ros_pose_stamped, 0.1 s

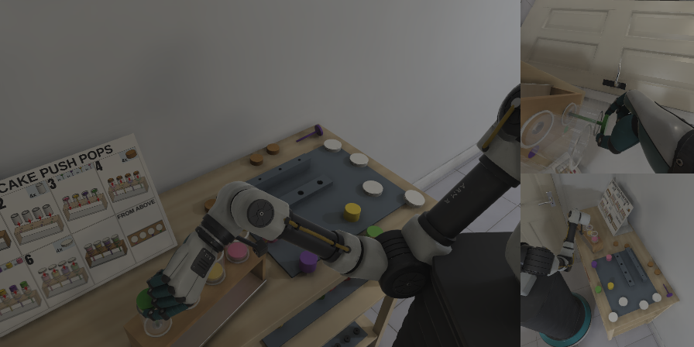R 615 -90 194, 83 0 -56, 0 100 1, 23, tips 15 20 124, 15 72 125, 7 45 63, -10 42 56, -22 41 51. Base. Camera 446 299 803, -3 -76 -65, -100 3 1
pose: {position: {x: 0.6150, y: -0.0896, z: 0.1939}, orientation: {x: 0.003, y: 0.884, z: 0.004, w: 0.467}}
gripper: {position: 0.0235}
thumb: {thumb_x: 0.0148, thumb_y: 0.0202, thumb_z: 0.1242}
index: {index_x: 0.0148, index_y: 0.0722, index_z: 0.1254}
middle: {middle_x: 0.0067, middle_y: 0.0452, middle_z: 0.0626}
ring: {ring_x: -0.0103, ring_y: 0.0422, ring_z: 0.0562}
little: {little_x: -0.0216, little_y: 0.0415, little_z: 0.0511}
base: {forward: 0.0000, left: 0.0000, turn_left: 0.000}

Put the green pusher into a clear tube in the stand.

pose: {position: {x: 0.6141, y: -0.0898, z: 0.1933}, orientation: {x: 0.003, y: 0.884, z: 0.004, w: 0.467}}
gripper: {position: 0.0081}
thumb: {thumb_x: 0.0153, thumb_y: 0.0316, thumb_z: 0.1223}
index: {index_x: 0.0161, index_y: 0.0612, index_z: 0.1235}
middle: {middle_x: 0.0067, middle_y: 0.0444, middle_z: 0.0631}
ring: {ring_x: -0.0106, ring_y: 0.0424, ring_z: 0.0558}
little: {little_x: -0.0208, little_y: 0.0406, little_z: 0.0519}
base: {forward: 0.0001, left: 0.0000, turn_left: 0.000}
